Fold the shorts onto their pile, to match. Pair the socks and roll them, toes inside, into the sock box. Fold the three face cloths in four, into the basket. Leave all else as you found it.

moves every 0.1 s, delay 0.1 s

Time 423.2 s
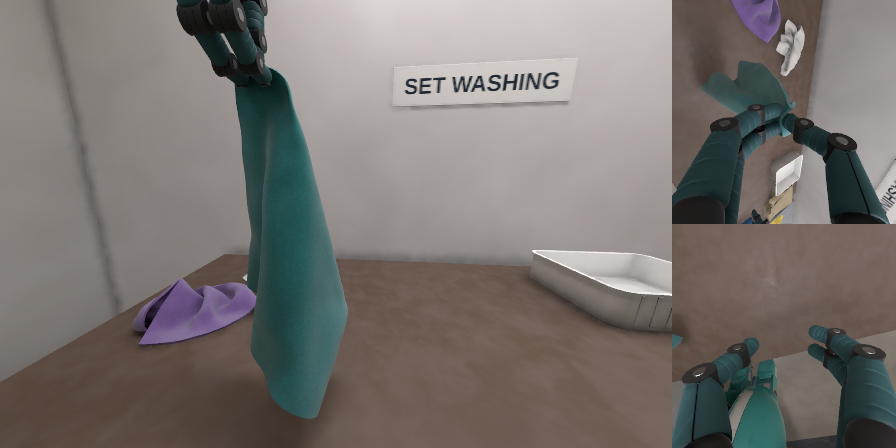C512 R590500291500600500594500465055t500463645i512535647m488535647e626439224 L482471309508579561511439578000t500506642i512491646m488491646e405411259 E508512

hold
hold
hold
hold
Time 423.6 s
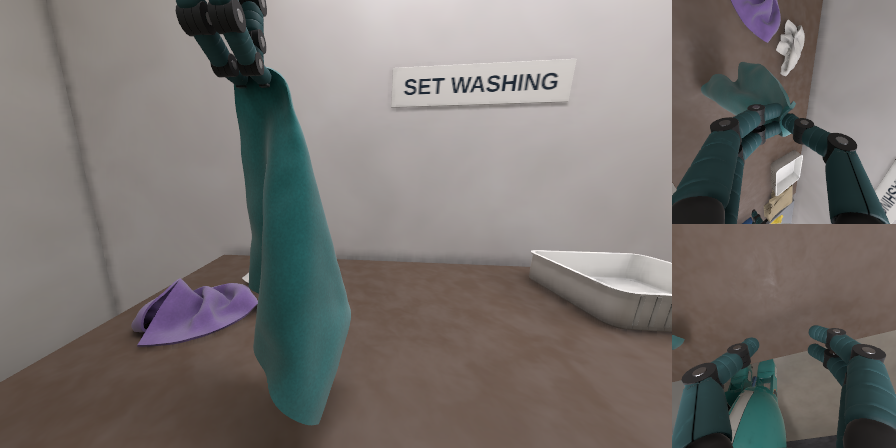C512 R590500291500600500594500465055t500463645i512535647m488535647e626439224 L482471309508579561510439578000t500506642i512491646m488491646e405411259 E508512

hold
hold
hold
hold
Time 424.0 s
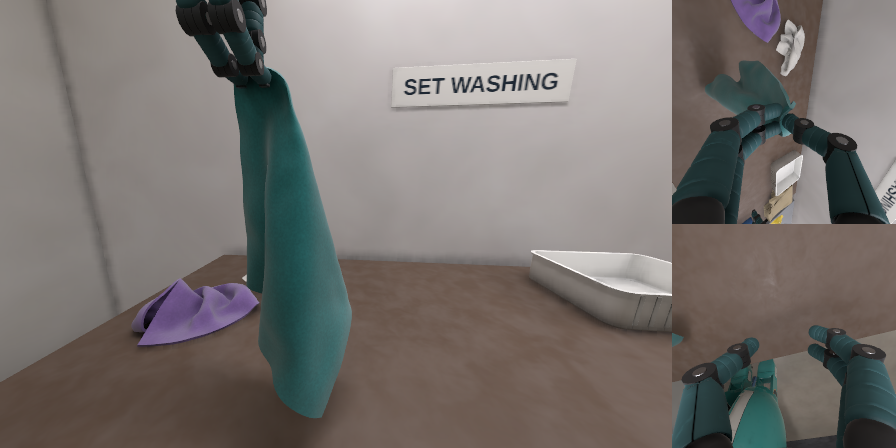C512 R590500291500600500594500465055t500463645i512535647m488535647e626439224 L482471309508579561510439578000t500506642i512491646m488491646e405411259 E508512

hold
hold
hold
hold
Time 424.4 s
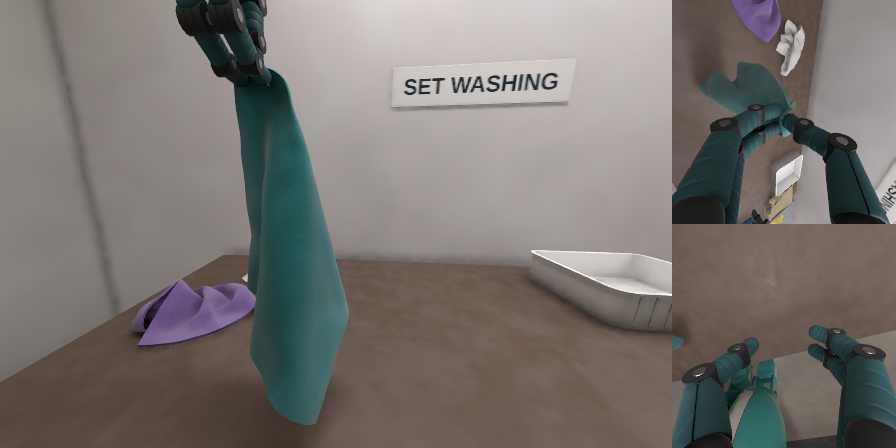C512 R590500291500600500594500465055t500463645i512535647m488535647e626439224 L482471309508579561511439578000t500506642i512491646m488491646e405411259 E508512

hold
hold
hold
hold
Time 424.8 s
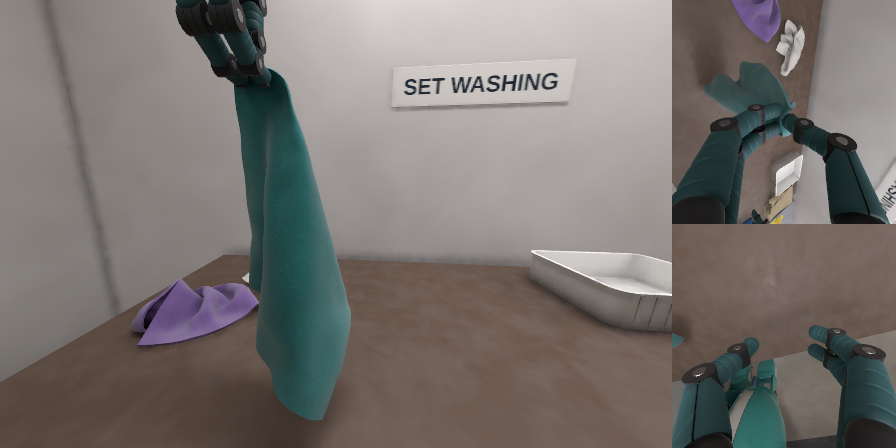C512 R590500291500600500594500465055t500463645i512535647m488535647e626439224 L482471309508579561511439578000t500506642i512491646m488491646e405411259 E508512

hold
hold
hold
hold
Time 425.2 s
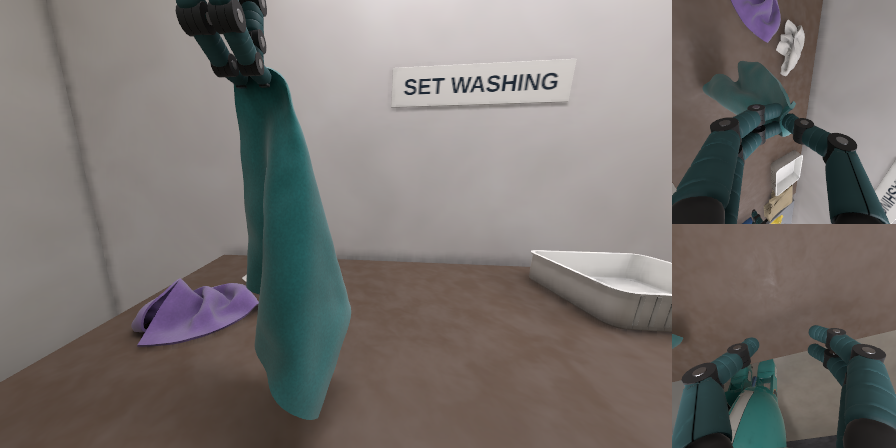C512 R590500291500600500594500465055t500463645i512535647m488535647e626439224 L482471309508579561511439578000t500506642i512491646m488491646e405411259 E508512

hold
hold
hold
hold
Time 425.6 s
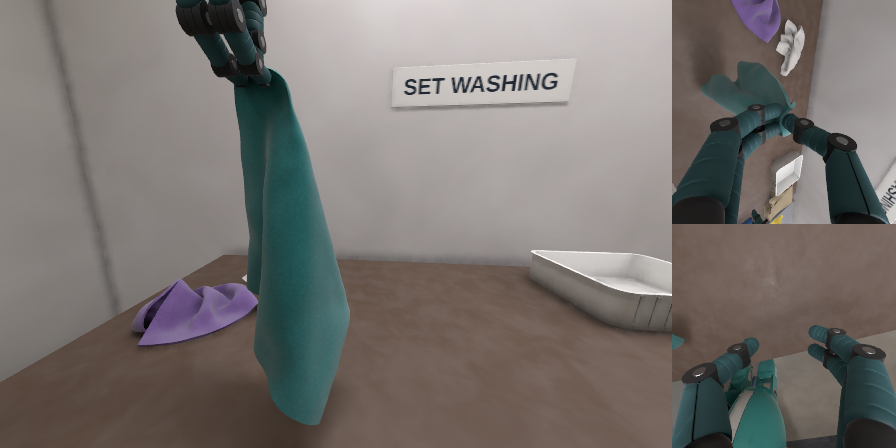C512 R590500291500600500594500465055t500463645i512535647m488535647e626439224 L482471309508579561510439578000t500506642i512491646m488491646e405411259 E508512

hold
hold
hold
hold
